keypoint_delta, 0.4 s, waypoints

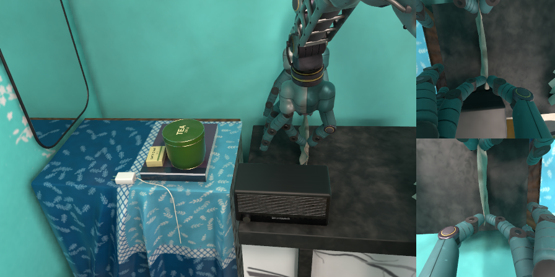R 266 691 1169, -3 98 -19, -97 1 23, 0, tips 0 -17 233, 37 124 233, 0 11 236, -37 124 233. L 233 689 978, 7 98 20, 96 -1 -27, 0, tips 0 18 233, 37 -124 232, 0 -11 236, -37 -124 233. Camera 1770, -6 56 83, 100 10 0

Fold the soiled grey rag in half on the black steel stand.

R557536490500500501500500501t500516493i500500500m500477489r500499500 L558536490499501501499501501t500486494i500501500m500521490r500500500
